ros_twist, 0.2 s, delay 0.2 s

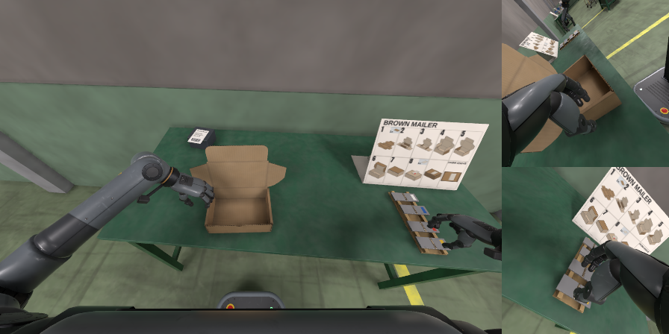R 326 -645 86, 0 0 -100, 100 -8 0, 47, tips 17 16 123, 27 80 125, 6 80 124, -13 40 66. L 429 188 121, 0 0 -100, -3 100 0, 40, tips 16 -18 124, 26 -75 125, 6 -75 124, -15 -75 121. Base. Head 0 49. Camera 128 -1 665, 66 0 -75, 0 -100 0

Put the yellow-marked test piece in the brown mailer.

right_twist: {linear: {x: -0.012, y: -0.023, z: -0.046}, angular: {x: 0.00, y: 0.00, z: 0.00}}
right_gripper: {position: 0.054}
right_thumb: {thumb_x: 0.000, thumb_y: 0.000, thumb_z: 0.000}
right_index: {index_x: 0.000, index_y: 0.000, index_z: 0.000}
right_middle: {middle_x: 0.000, middle_y: 0.000, middle_z: 0.000}
right_ring: {ring_x: 0.000, ring_y: 0.000, ring_z: 0.000}
left_twist: {linear: {x: 0.000, y: 0.000, z: 0.000}, angular: {x: 0.00, y: 0.00, z: 0.00}}
left_gripper: {position: 0.041}
left_thumb: {thumb_x: 0.000, thumb_y: 0.000, thumb_z: 0.000}
left_index: {index_x: 0.000, index_y: 0.000, index_z: 0.000}
left_middle: {middle_x: 0.000, middle_y: 0.000, middle_z: 0.000}
left_ring: {ring_x: 0.000, ring_y: 0.000, ring_z: 0.000}
cmd_vel: {linear: {x: 0.000, y: 0.000}, angular: {z: 0.00}}
head: {pan: 0.00, tilt: 0.00}
